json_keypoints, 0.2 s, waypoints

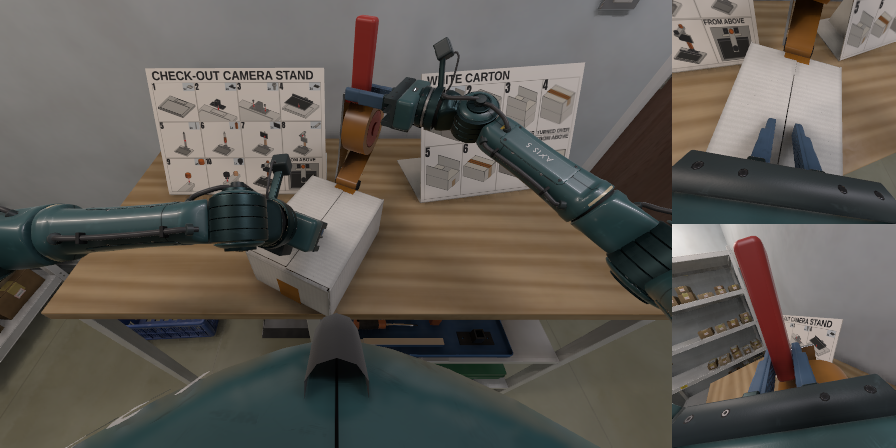R 630 -35 1140, 46 89 1, 89 -46 -5, 22. L 449 48 970, 60 -30 -74, -45 -89 0, 24. Base. Head 0 48. Camera 108 0 1358, 67 0 -74, 0 -100 0
{"right": {"points": [574.4, -141.8, 1139.2, 611.1, -25.6, 1141.1, 648.4, -45.0, 1139.0]}, "left": {"points": [376.7, 84.1, 1058.6, 438.7, 27.9, 969.8, 458.7, 67.4, 969.8]}, "base": [0.0, 0.0, 0.000], "head": [0.002, 0.839]}

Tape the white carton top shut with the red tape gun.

{"right": {"points": [568.7, -139.4, 1141.8, 614.6, -28.0, 1142.6, 632.4, -37.2, 1141.7]}, "left": {"points": [377.5, 84.0, 1055.1, 438.8, 28.1, 965.6, 458.7, 67.3, 965.5]}}
